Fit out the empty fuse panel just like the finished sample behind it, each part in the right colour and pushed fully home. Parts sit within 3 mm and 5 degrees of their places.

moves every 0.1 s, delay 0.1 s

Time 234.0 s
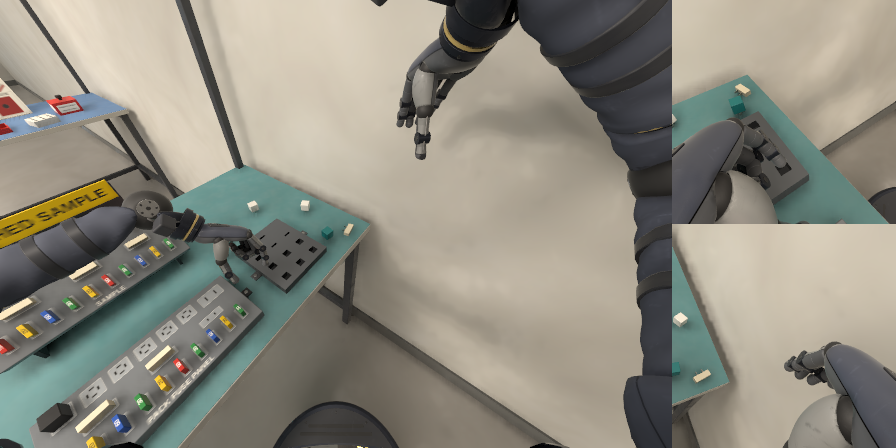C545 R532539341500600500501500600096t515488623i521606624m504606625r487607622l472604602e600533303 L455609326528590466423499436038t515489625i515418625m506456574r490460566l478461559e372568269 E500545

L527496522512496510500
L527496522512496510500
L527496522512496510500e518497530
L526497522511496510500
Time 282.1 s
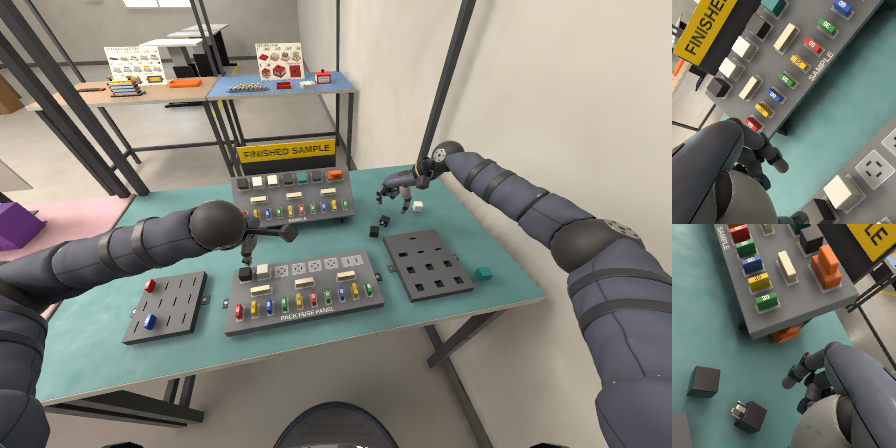C545 R545618387500600500418500557037t515510624i516581625m506543575r490540566l479539560e599569305 L450607334479598499507501400025t515481624i515425625m506457574r490460566l479461560e385573288 E500545

R496521503t500501500i500498500r500501500l500501500
R497521502t500502500i500499500l500501500
R499519501t500508499i500490499m500500499r500500499l500500499e496506501
R500517499t500502500i500499500m500500501r500499500l500499500
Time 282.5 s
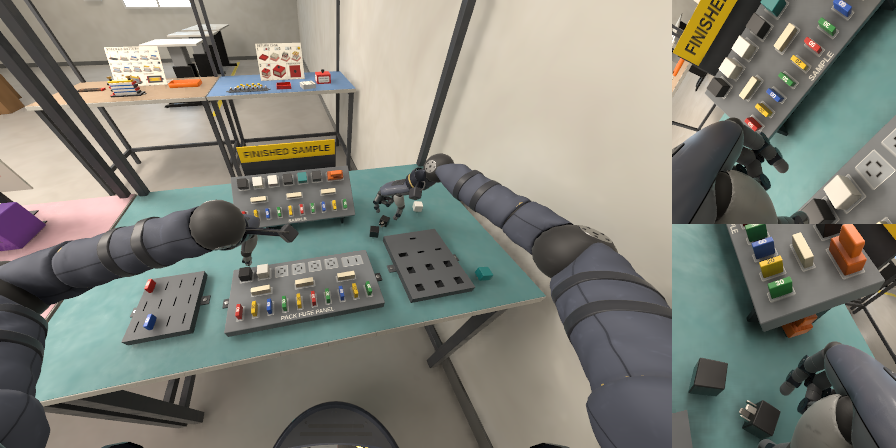C545 R544627389500600500417500556029t515516624i516576625m506543574r490541566l479540559e596573305 L450607334479598499507500400025t515481624i515425625m506457574r490460566l479461560e385573288 E500545

R501512500t500508499i500493499m500500499r500500499
R500508500t500497500i500505500m500500501r500500501
hold
R500501500
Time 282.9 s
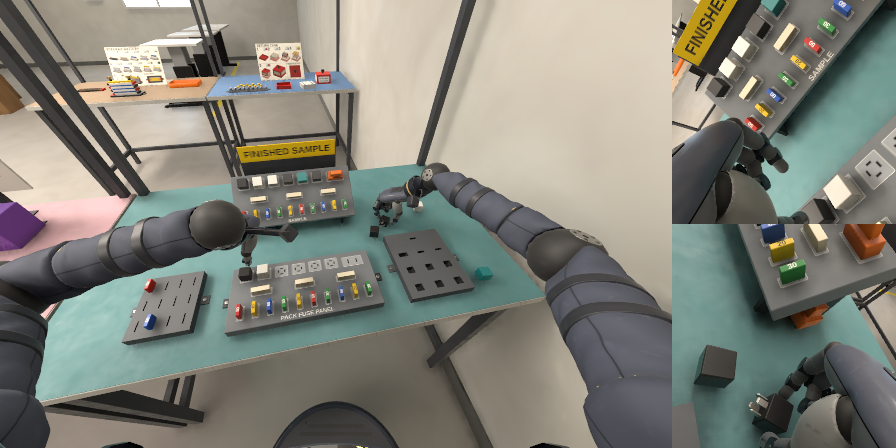C545 R544632388500600500417500556022t515521624i516573625m506543574r490540566l478539559e595575305 L450606334479598499507500400025t515481624i515425625m506457574r490460566l479461560e385573288 E500545

hold
hold
Rt500504501i500497501
Rt500505501
Rt500505500i500496500
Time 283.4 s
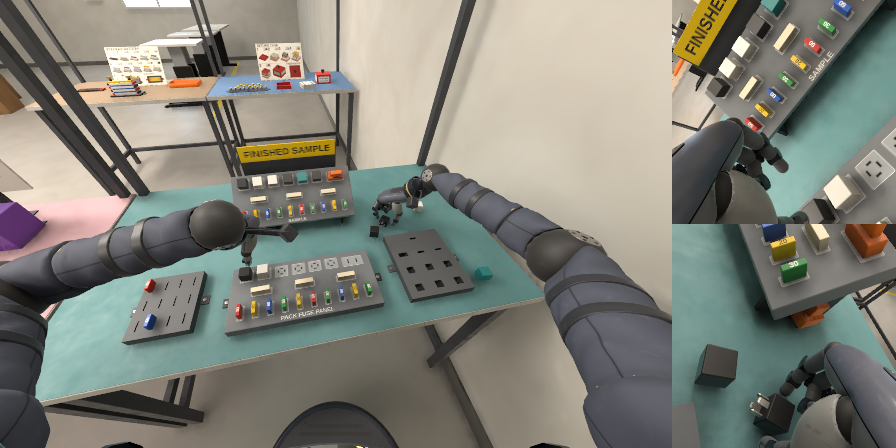C545 R544632389500600500417500556023t515520625i516574626m506543574r490540566l478539559e595575305 L450606334479598499507500400025t515481624i515425625m506457574r490460566l479461560e385573288 E500545

Rt500505500i500494500
Rt500505500
Ri500495500
Rt500505500i500495500
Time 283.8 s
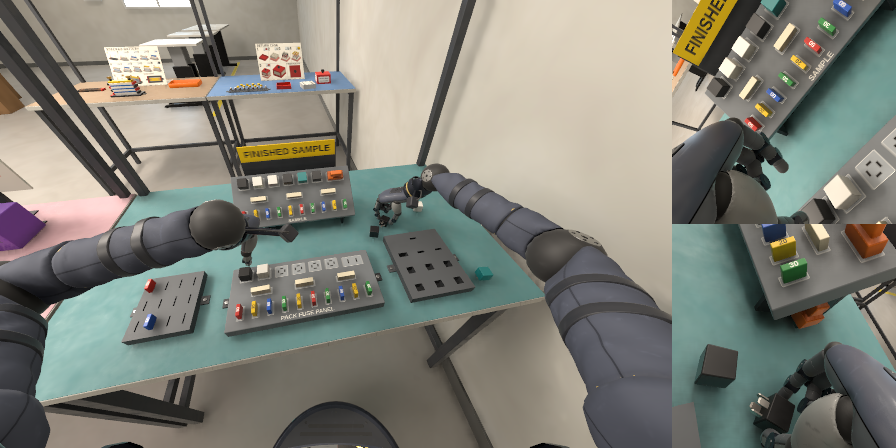C545 R544632389500600500417500556015t515526625i516568626m506543574r490540566l478539559e595575305 L450606334479598499507500400025t515481624i515425625m506457574r490460566l479461560e385573288 E500545

Rt500505500i500495500
Rt500502499i500498499
Rt500506498i500494498m500500499r500500499l501501499
Rt501510497i501490497m500500497r500500497l501501497
Rt500512497i501489497
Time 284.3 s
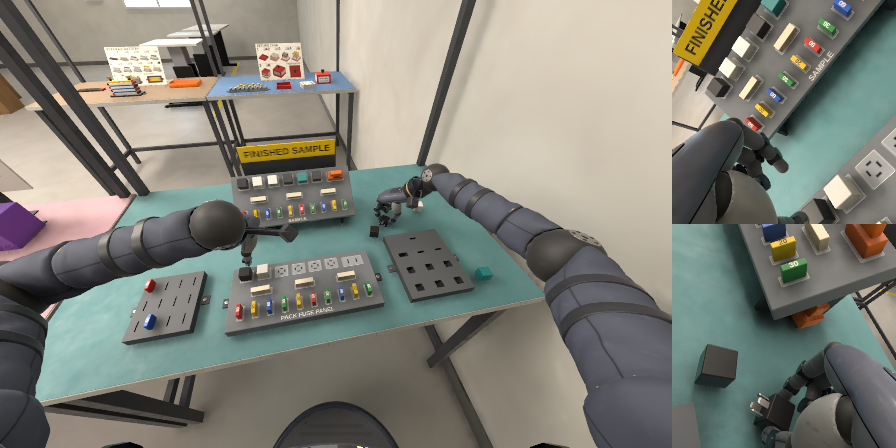C545 R544632389500600500417500556013t515527624i515567625m506543574r490540566l479539559e595575305 L450606334479598499507500400025t515481624i515425625m506457574r490460566l479461560e385573288 E500545

Rt501512497m500500497r500500497l501500497
R500499500i502489497m500500497r500500497l500500498
R500493500m500500497l500500498
R500486500m500500497r500500497l500500498
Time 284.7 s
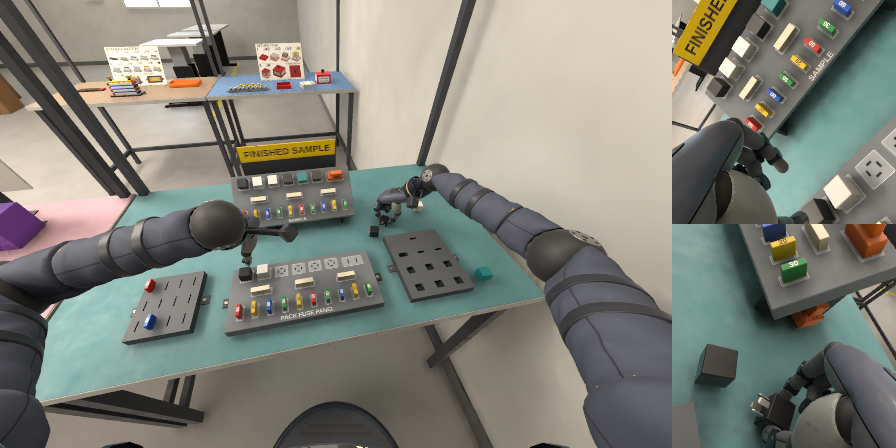C545 R544631389500600500417500556012t515528624i516566625m506543569r490540561l479540555e595574305 L450606334479598499507500400025t515481624i515425625m506457574r490460566l479461560e385573288 E500545

R500477499
R498472498500501500500i501489497m500500497r500501497l500501498
R493478494500507500500
R487489489500513500500m500500497r500501498l500501498
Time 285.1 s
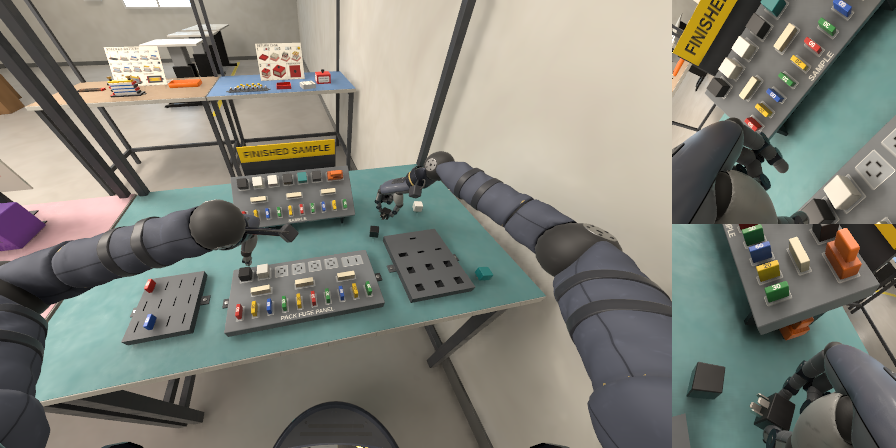C545 R543622388500600500420500560012t515528624i516566625m507544566r490541558l479540553e598570305 L450606334479598499507500400025t515481624i515425625m506457574r490460566l479461560e385573288 E500545

R484494487500516500500e512489495
R484494487500517500500m500501498r500501498l500501499
R483494488500516500500
R483495488499516500500
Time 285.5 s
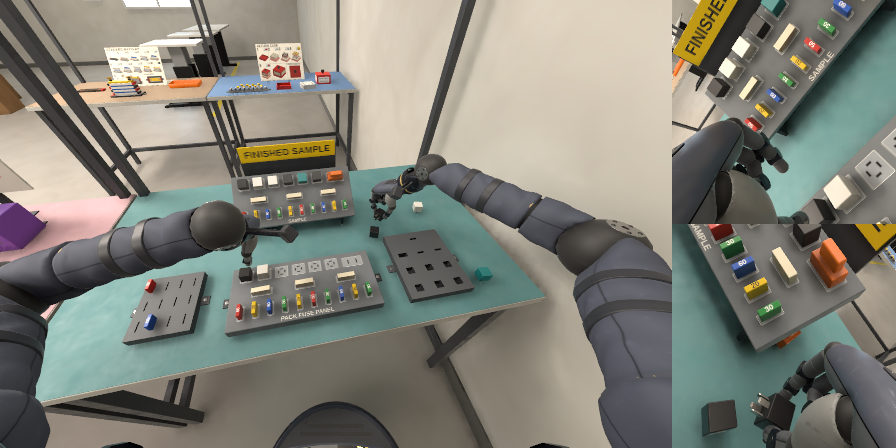C545 R536620382500600500436500577012t515528624i516566625m507544564r490542556l478541551e602566303 L450607334479598499507500400025t515481624i515425625m506457574r490460566l479461560e385573288 E500545

R484494488499516500500m500501499r499502499
R485495488500517500500
R485495487500517500500
R484495487500516500500
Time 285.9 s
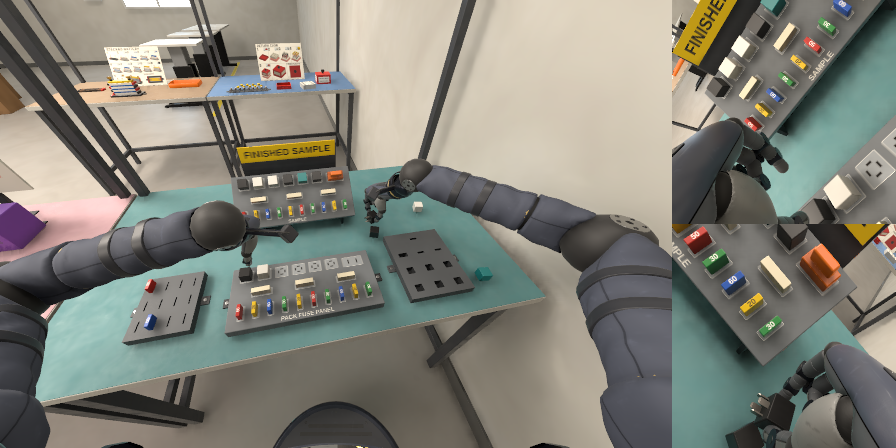C545 R529617377500600500457500590013t515528624i516566625m507545563r490543556l478542551e602565304 L450607334479598499507500400025t515481624i515425625m506457574r490460566l479461560e385573288 E500545

R483498490500516500500e490497507
R482502492500517500500e485499509
R481504493500517500500e483502509
R482505493500516500500
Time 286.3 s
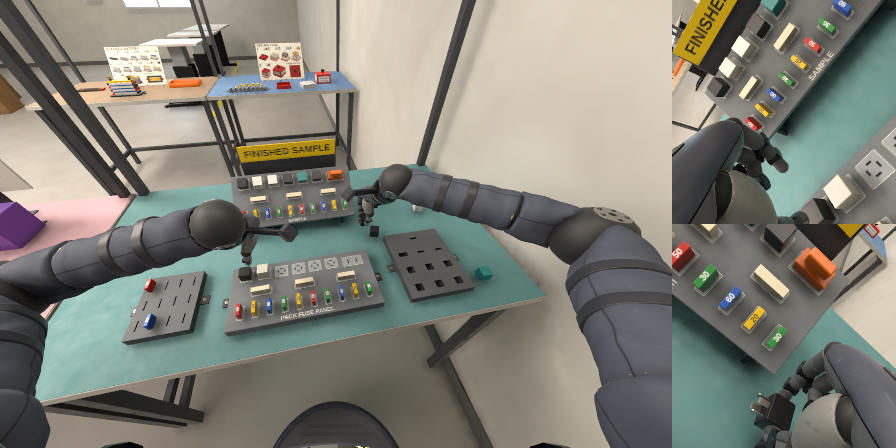C545 R521617373500600500481500598013t515528624i516566625m507545563r490543556l478542551e596564307 L450606334479598499507501400025t515481624i515425625m506457574r490460566l479461560e385573288 E500545

R482507494500516500500
R482507494500516500500
R482507494500516500500
R482506494500516500500
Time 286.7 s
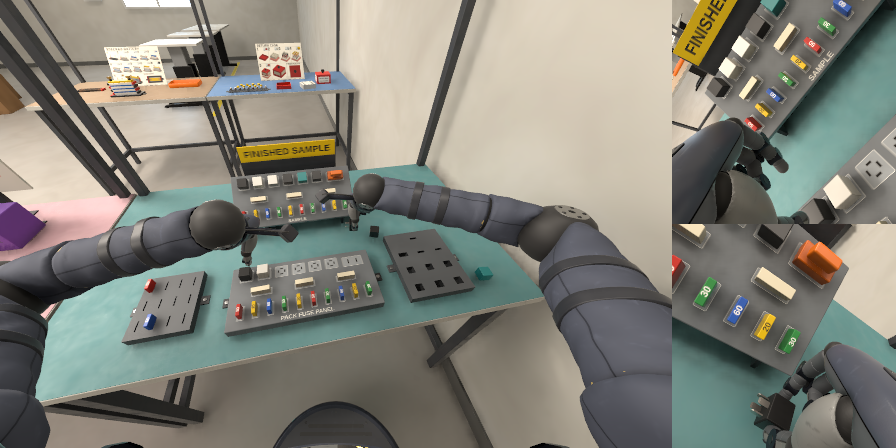C545 R513620370500600500505500600013t515528624i515566625m507545563r490543556l478542551e586567311 L450606334479598499507500400025t515481624i515425625m506457574r490460566l479461560e385573288 E500545

R482506494500516500500
R482507494500516500500
R482508494500516500500e470503507
R484509495500514499500
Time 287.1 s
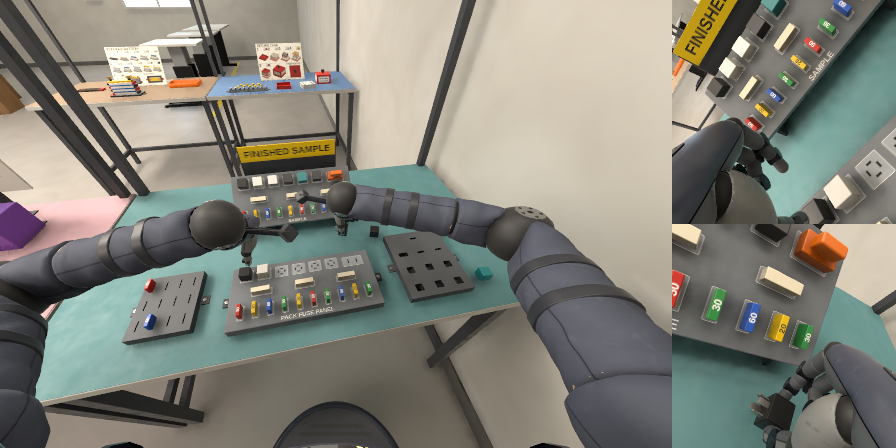C545 R505623368500600500529500596013t515528624i515566625m507545563r490543556l478542551e574569314 L450606334479598499507500400025t515481624i515425625m506457574r490460566l479461560e385573288 E500545

R490515497500509499500
R496522498
R500520499
R501513500
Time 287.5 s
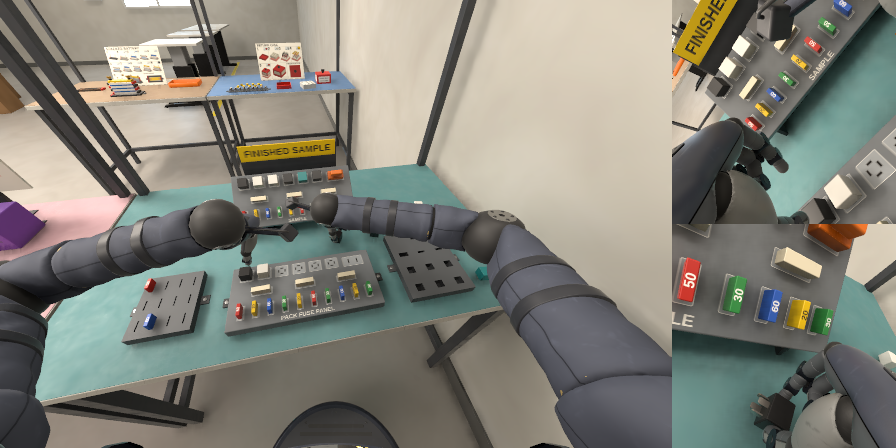C545 R503631367501600500537500593013t515528624i515566625m507545563r490543556l478542551e569573314 L450606334479598499507500400025t515481624i515425625m506457574r490460566l479461560e385573288 E500545

hold
hold
R500500500
hold
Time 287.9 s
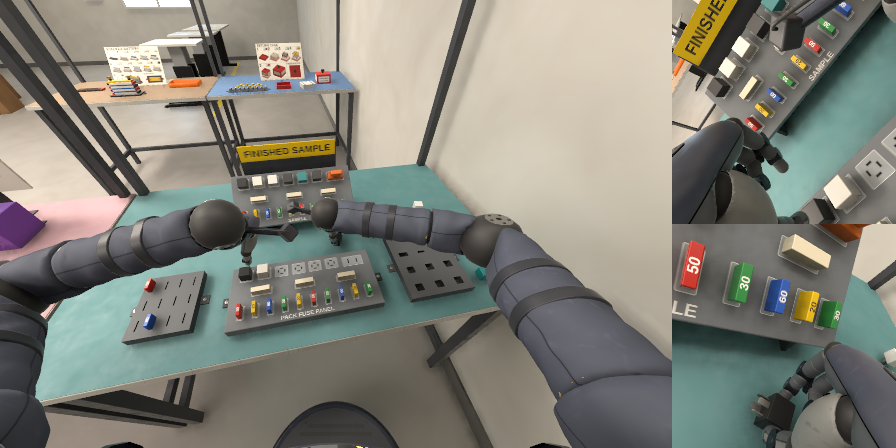C545 R503632367501600500536500593013t515528624i515566625m507545563r490543556l478542551e569574314 L450606334479598499507501400025t515481624i515425625m506457574r490460566l479461560e385573288 E500545

Rt501508498i501492498
Rt500503499i500497499
Rt500499500i500501500
Rt500498500i500502500
Rt500497500i500503500
Rt500496500i500504500
Rt500493500i500506500m500499505r500498504l500499502
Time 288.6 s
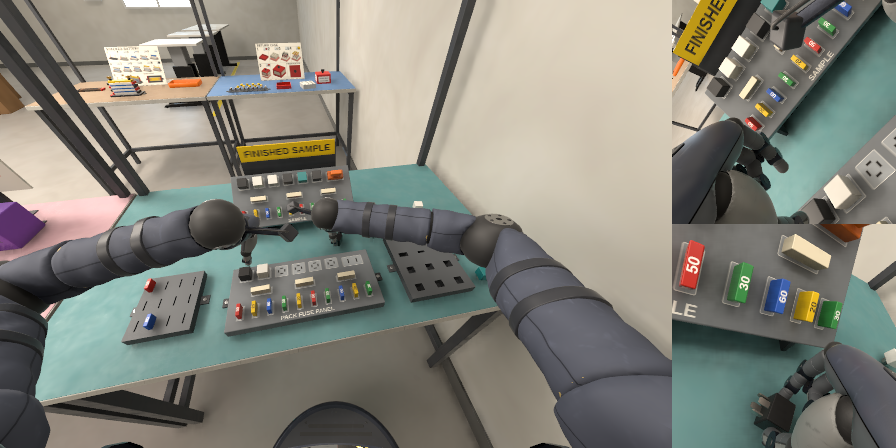C545 R503632367501600500536500593016t515526624i515568625m507545563r490543556l478542551e569574314 L450606334479598499507500400025t515481624i515425625m506457574r490460566l479461560e385573288 E500545

Rm500498507r500499503l501498506
Ri500503500m500498507r500498507l500499504
Rm500500506r500499504
Rm500500505r500500504l500500502
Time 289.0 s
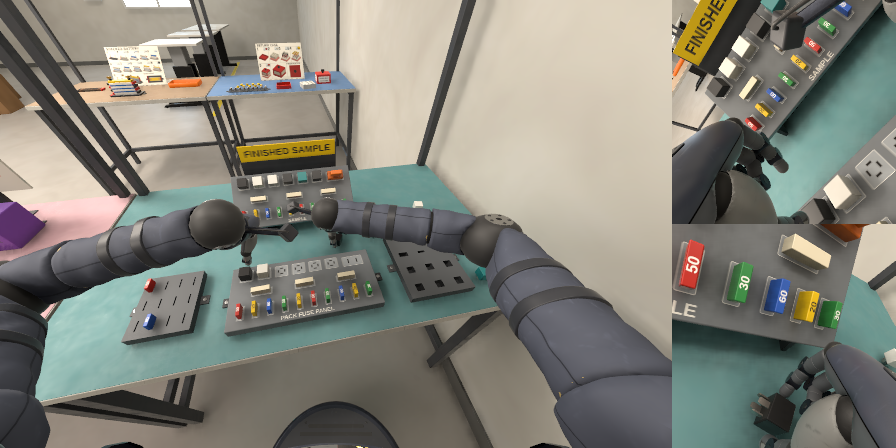C545 R503632367501600500536500593025t515519624i515574625m507543570r490541561l478540556e569574314 L450606334479598499507500400025t515481624i515425625m506457574r490460566l479461560e385573288 E500545

Rr500500502
Rr500500502
Rr500500502l501500502
Rr500500502
R500499500
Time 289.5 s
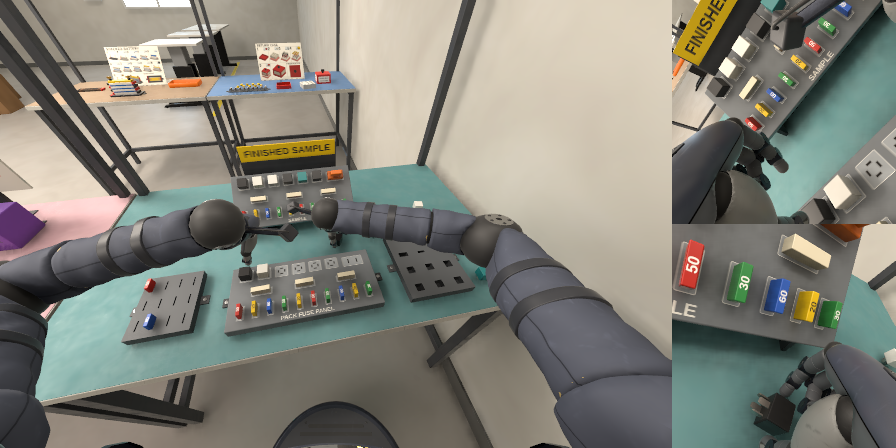C545 R503632367501600500536500593025t515519624i515575625m507543574r490541565l479540559e569574314 L450606334479598499507500400025t515481624i515425625m506457574r490460566l479461560e385573288 E500545

R500493500r500499501l500499501
R500484500
R502475499
R507470498500499500500e510483502
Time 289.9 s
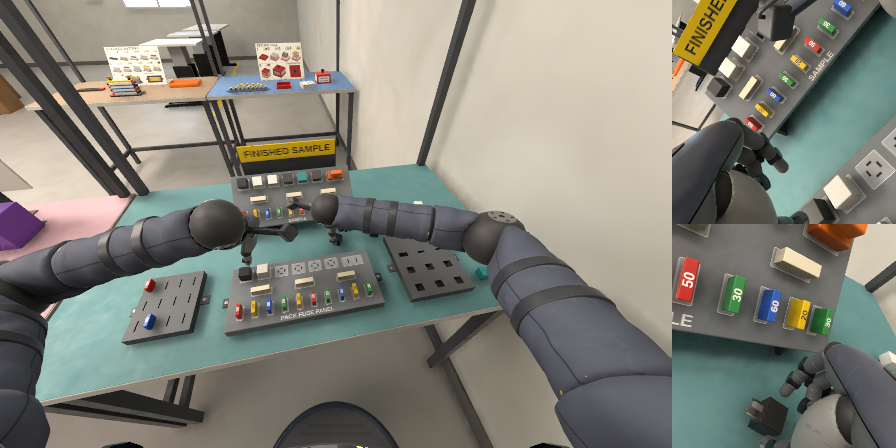C545 R503626367501600500536500593025t515519624i515575625m507543574r490540566l478539560e570572314 L450606334479598499507500400025t515481624i515425625m506457574r490460566l479461560e385573288 E500545

R518472496500498500500
R528478494499497500500
R533482493499496500500
R533483492500496500500
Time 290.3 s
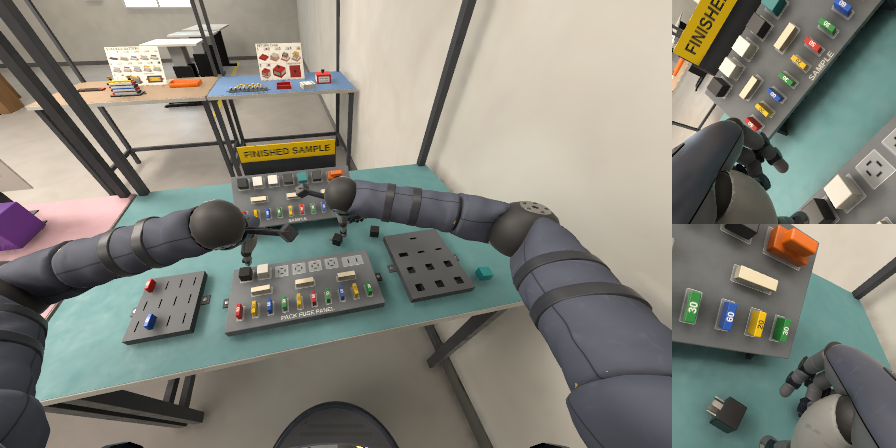C545 R513616365501600500532500595025t515519624i515575625m507543574r490540566l478539560e582566313 L450606334479598499507500400025t515481624i515425625m506457574r490460566l479461560e385573288 E500545

R534488491500496500500e538491487
R535495489499495500500e537493485
R535499488499495500500e537497482
R535500488500496500500e537499479
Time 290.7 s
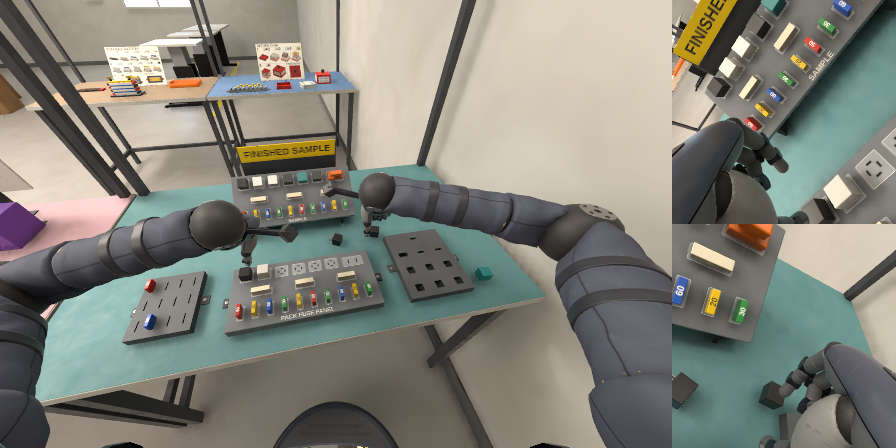C545 R528613360500600500526500597025t515519624i515575625m507543574r490540566l478539560e598564306 L450606334479598499507500400025t515481624i515425625m506457574r490460566l479461560e385573288 E500545

R536500488500496500500e536498477
R536501487500495500500e535498475
R536501487500495500500e533497473
R535500488499495500500
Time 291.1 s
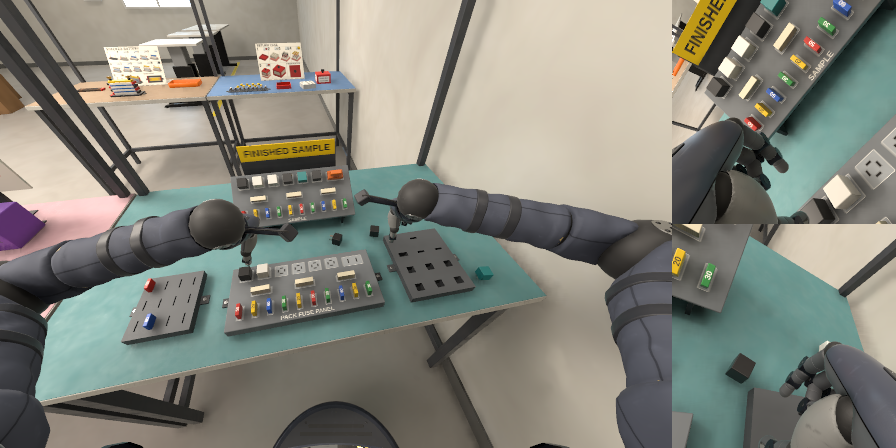C545 R544613355500600501519499598025t515519624i515575625m507543574r490540566l478539560e613562295 L450606334479598499507500400025t515481624i515425625m506457574r490460566l479461560e385573288 E500545

R535500488499496500500
R536500487500496500500
R536500487500495500500
R535500488500495500500
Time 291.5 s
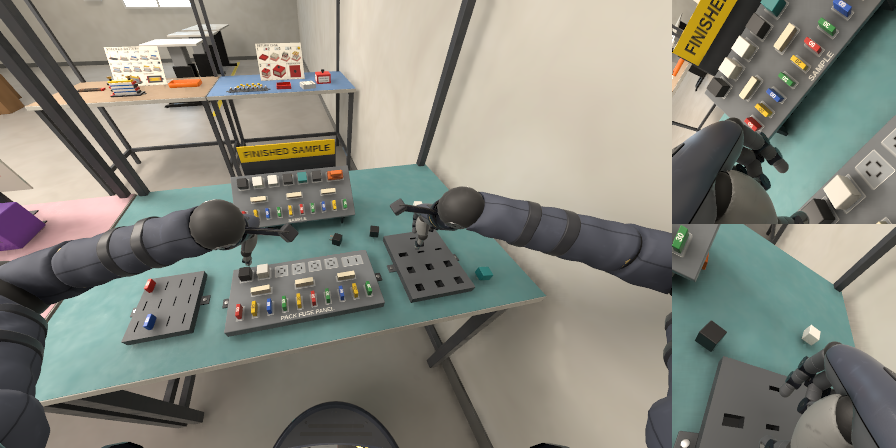C545 R560613349500600500512500599025t515519624i515575625m507543574r490540566l478539560e626561281 L450606334479598499507500400025t515481624i515425625m506457574r490460566l479461560e385573288 E500545

R535500488500496500500
R536500487500496500500
R536500487500495500500
R536500487500495500500
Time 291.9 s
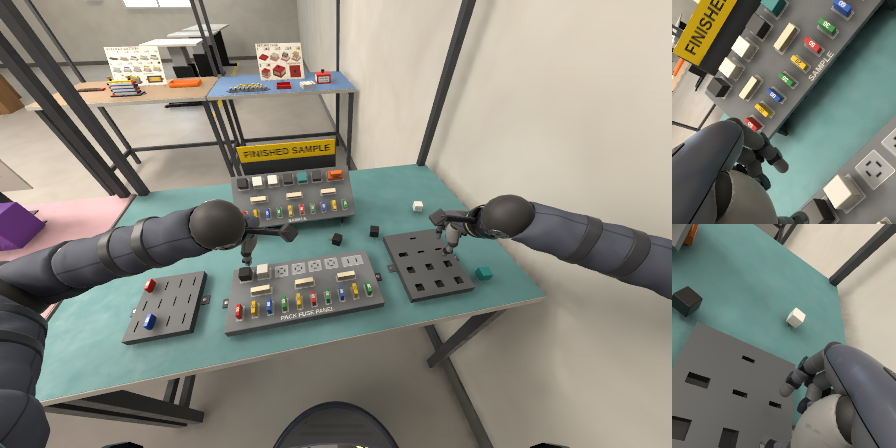C545 R575613344500600500505500600025t515519624i515575625m507543574r490540566l478539560e635559265 L450606334479598499507500400025t515481624i515425625m506457574r490460566l479461560e385573288 E500545

R536500487500496500500
R535501488499496500500
R534506488499496500500
R533511488500496500500
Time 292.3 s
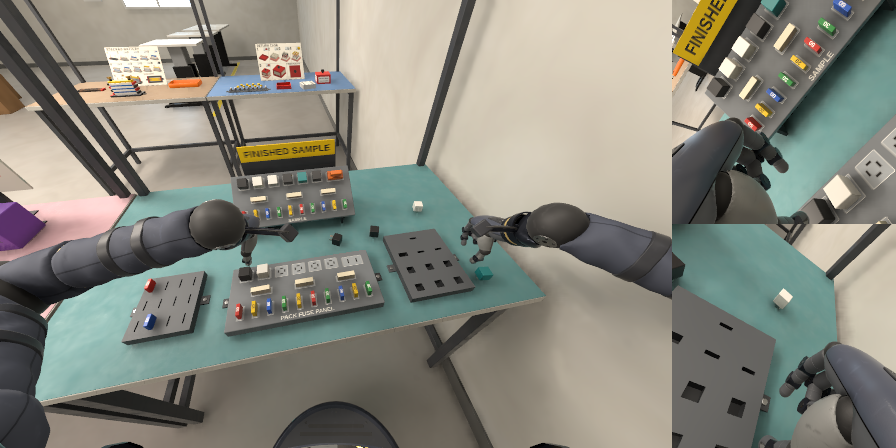C545 R590614339500600500498500600025t515519624i515575625m507543574r490540566l478539560e639556250 L450606334479598499507500400025t515481624i515425625m506457574r490460566l479461560e385573288 E500545

R529514489500497500500
R524514491500498500500
R518511494
R512507496500499500500
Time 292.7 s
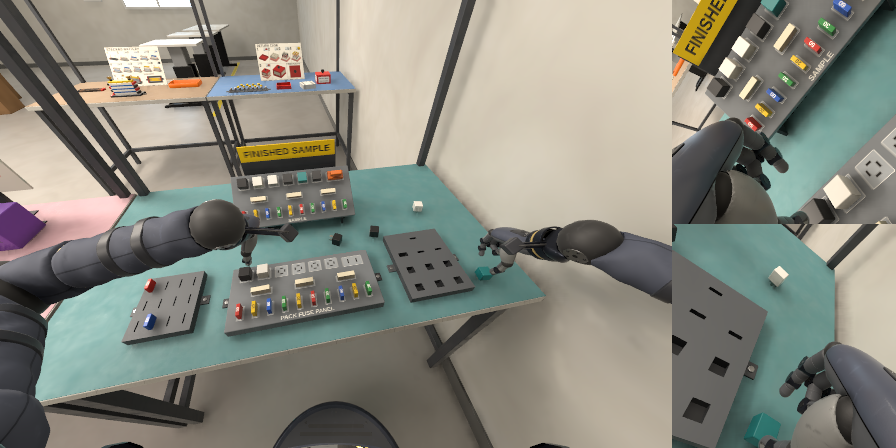C545 R601620335500600500495500600025t515519624i515575625m507543574r490540566l478539560e640555241 L450606334479598499507501400025t515481624i515425625m506457574r490460566l479461560e385573288 E500545

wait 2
R500500500
hold
L501500500
L507501504500502502500
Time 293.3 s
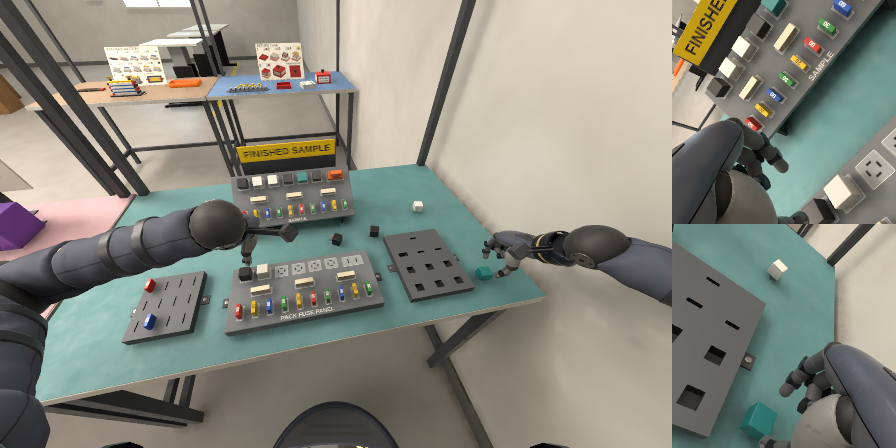C545 R603620334500600500494500600025t515519624i515575625m507543574r490540566l478539560e640555240 L450606334479598499507500400025t515481624i515425625m506457574r490460566l479461560e385573288 E500545

L515502508500504505500
L525504514500506508500
L533505519501507510500
L537505521501508511500
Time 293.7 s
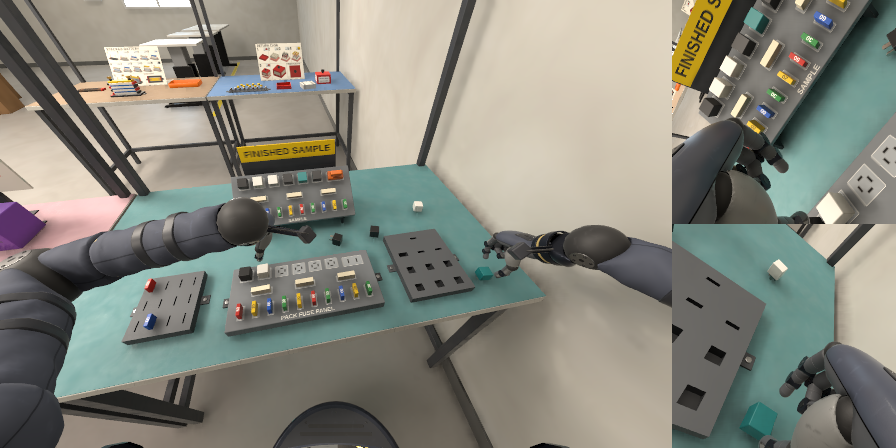C545 R603620334501600500494500600025t515519624i515575625m507543574r490540566l478539560e641555240 L458608338471596501500501400025t515481624i515425625m506457574r490460566l479461560e392574295 E500545

L537505521501508511500e540496528
L536506520501509511500
L535506520501509510500
L536506520501508510500
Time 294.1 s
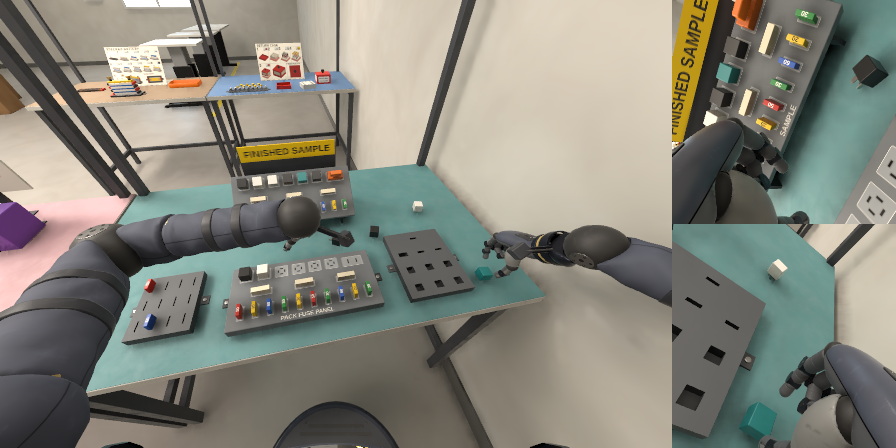C545 R603620334501600500494500600025t515519624i515575625m507543574r490540566l478539560e640555240 L475610349454588507486501401025t515481624i515425625m506457574r490460566l479461560e414573309 E500545

L536506520502508510500
L534510519502508510500
L532516518502507509500
L531520518503507507500e535502506
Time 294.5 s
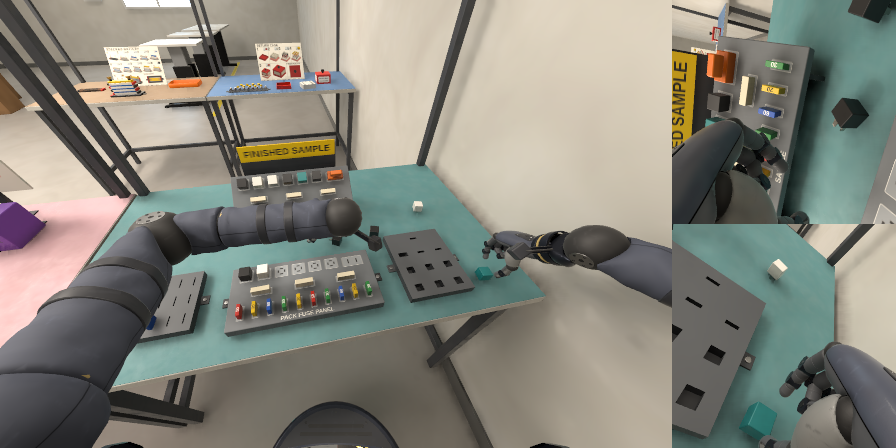C545 R602621334501600500494500600025t515519624i515575625m507543574r490540566l478539560e640555240 L490614358442580514475499403025t515481624i515425625m506457574r490460566l479461560e432573314 E500545

L530522517503507507500e534502503
L527520515502506506500
L523517513502505505500
L517514510502504504500
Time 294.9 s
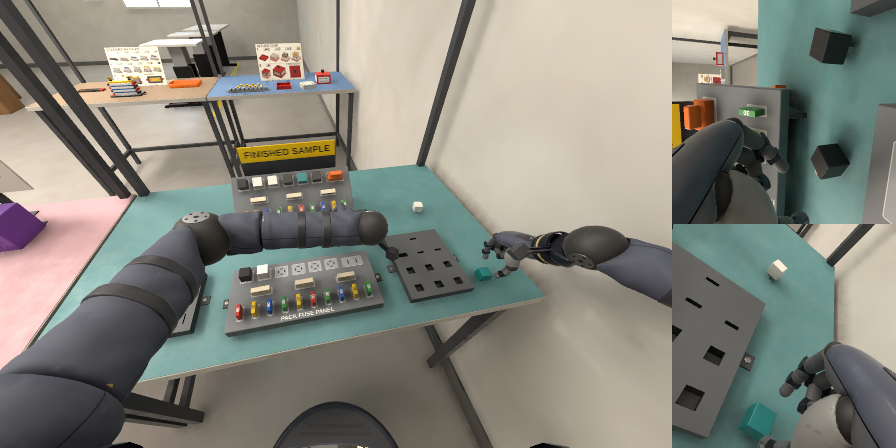C545 R603621334501600500494500600025t515519624i515575625m507543574r490540566l478539560e640555240 L501623365436573522467499406025t515481624i515425625m506457574r490460566l479461560e446574315 E500545

L511509506
L505504503501501500500
hold
hold
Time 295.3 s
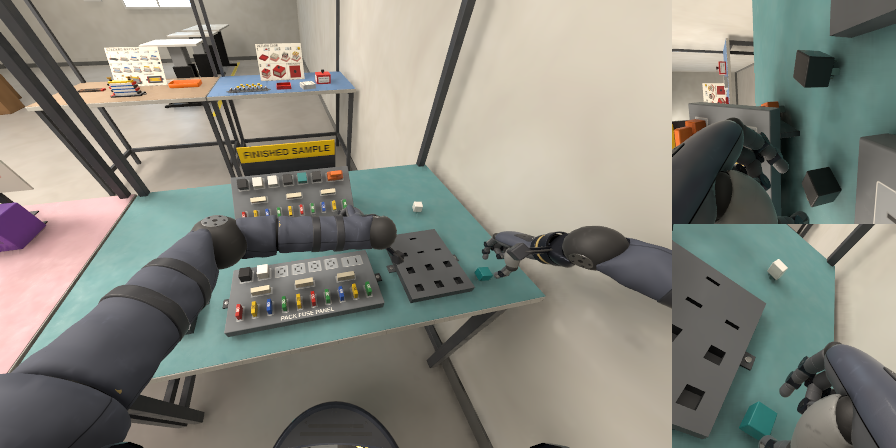C545 R603621334500600500494500600025t515519624i515575625m507543574r490540566l478539560e640555240 L504625367435572524465500406025t515481624i515425625m506457574r490460566l479461560e450575314 E500545

hold
hold
L500505499
L500510499
L500515499500501500500
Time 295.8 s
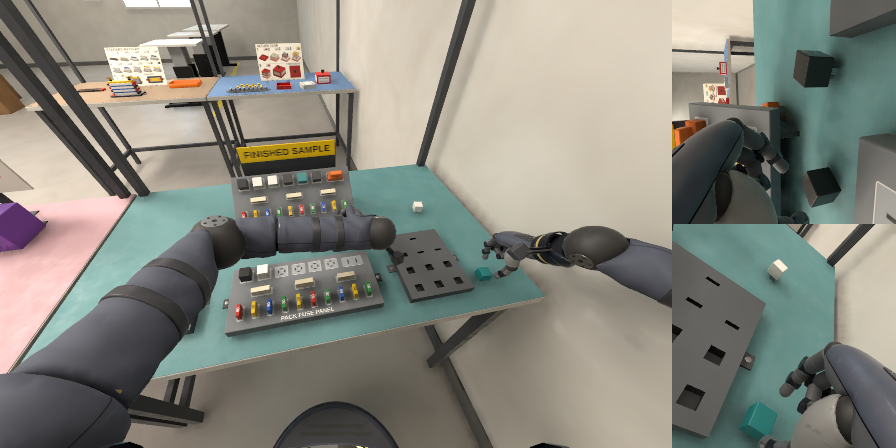C545 R603621334500600500494500600025t515519624i515575625m507543574r490540566l478539560e640555240 L504627367435572524465500406025t515481624i515425625m506457574r490460566l479461560e450577314 E500545

L500518499
L500515499
L500510499
hold
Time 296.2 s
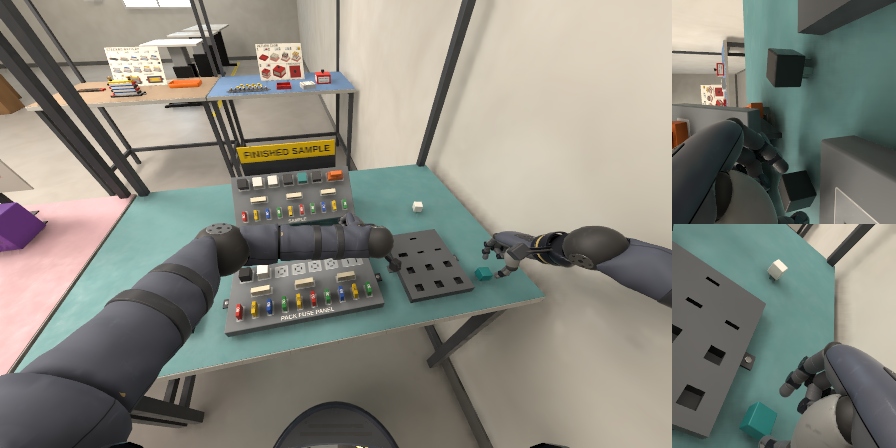C545 R603621334500600500494500600025t515519624i515575625m507543574r490540566l478539560e640555240 L504633366435572525464500407025t515481624i515425625m506457574r490460566l479461560e450580313 E500545

hold
hold
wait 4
Lt500496500i500505500
hold
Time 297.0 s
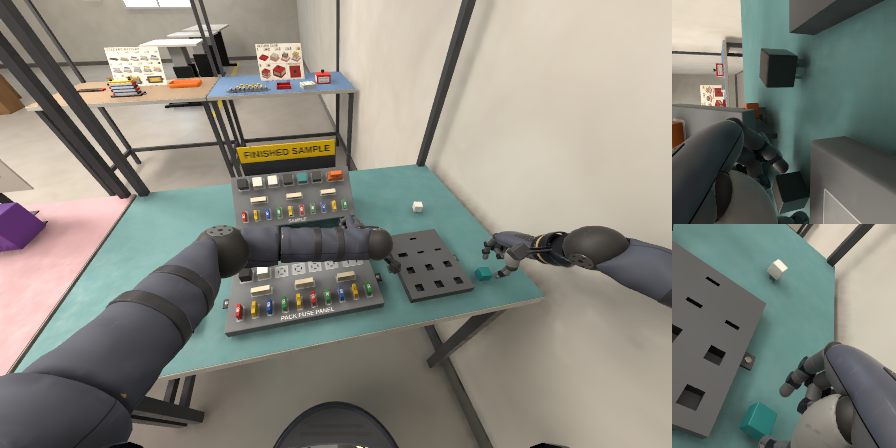C545 R603621334500600500494500600025t515519624i515575625m507543574r490540566l478539560e640555240 L504634366435572525464500407024t515481624i515426625m506457574r490460566l479461560e450580313 E500545

Lt500496500
Lt500497500i500505500
Lt500497500
Lt500497500i500505500
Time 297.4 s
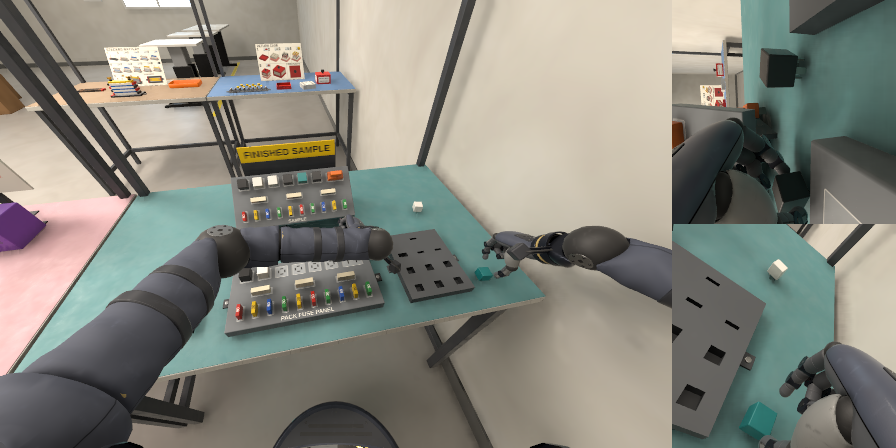C545 R603621334500600500494500600025t515519624i515575625m507543574r490540566l478539560e640555240 L504634366435572525464500407017t515476624i516432625m506457574r490460566l479461560e450580313 E500545

Lt500497500i500505500
Lt500496500i500505500
Lt499500500i500502499
Lt500495499i500506498m500500499l500500499
Lt500489497i501511496m500500497r500500497l501500497
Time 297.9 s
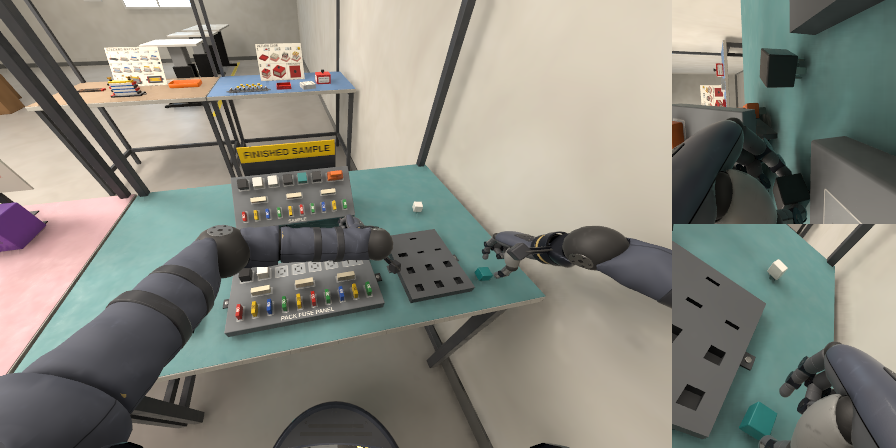C545 R603621334500600500494500600025t515519624i515575625m507543574r490540566l478539560e640555240 L504634366435572525464500407015t515475624i516435625m506457574r490460566l479461560e450580313 E500545

Lt501485496i501513496
Lm500500497r500500497
Li502513497m500500497r500500497l501500498
Lm500500497l500500498
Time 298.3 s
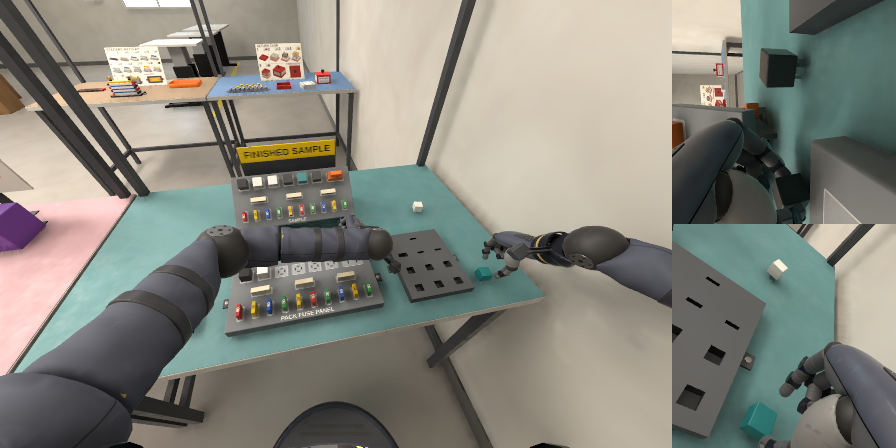C545 R603621334500600500494500600025t515519624i515575625m507543574r490540566l478539560e640555240 L504634366435572525464500407012t515474624i515436625m506457571r490460562l479461557e450580313 E500545

Lm500500497r500500497l500500498
Li502514496m500500497r500500497l500500498
L499497500
L499492500m500500497r499499498l500499498
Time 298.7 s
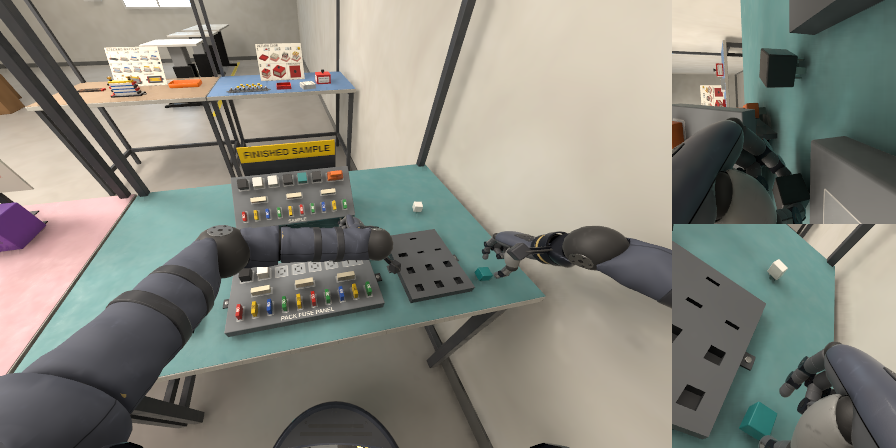C545 R603621334500600500494500600025t515519624i515575625m507543574r490540566l478539560e640555240 L504634366435572525464500407012t515473624i515436625m506457567r491460559l479461554e450580313 E500545

L500484500
L500477499e497486505
L500475499m500499498r500499499l500499499
L500476500
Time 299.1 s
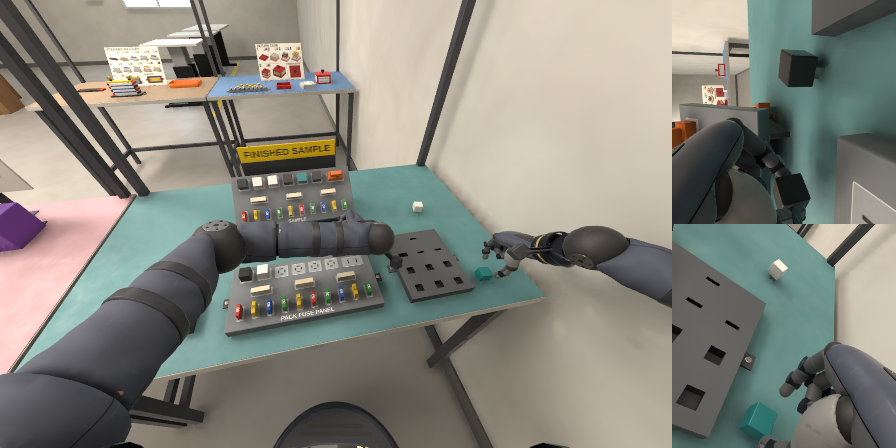C545 R603621334500600500494500600025t515519624i515575625m507543574r490540566l478539560e640555240 L504626366435572525464500407012t515473624i515436625m506457564r490459558l479460552e449575315 E500545

L500480500
L499486500m500499499r500499499l500499499
L500492500
L500497500
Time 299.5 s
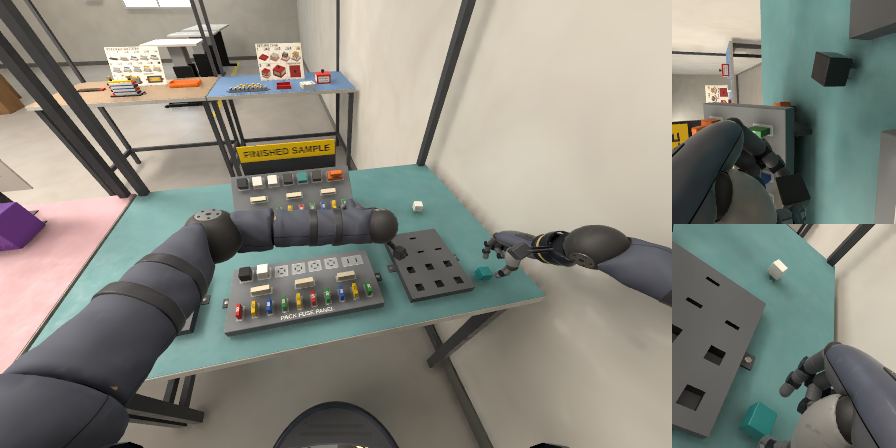C545 R603620334500600500494500600025t515519624i515575625m507543574r490540566l478539560e640555240 L504618366435572525464500407013t515473624i515436625m506455563r490458556l478458551e448572315 E500545

hold
hold
L497498498498502498500
L495496497497504496500
